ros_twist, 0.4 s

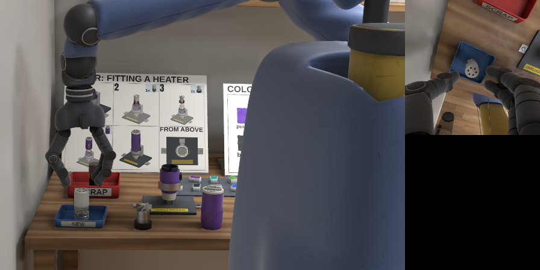R 627 352 109, 0 -2 -100, 4 -100 2, 49, tips 0 -37 177, 15 35 178, -15 35 178. Camera -844 617 584, 91 -34 -24, -34 -94 4

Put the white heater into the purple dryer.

twist: {linear: {x: 0.008, y: 0.002, z: -0.032}, angular: {x: -0.02, y: -0.01, z: -1.40}}
gripper: {position: 0.050}
thumb: {thumb_x: 0.000, thumb_y: 0.000, thumb_z: 0.000}
index: {index_x: 0.000, index_y: 0.000, index_z: 0.000}
middle: {middle_x: 0.000, middle_y: 0.000, middle_z: 0.000}
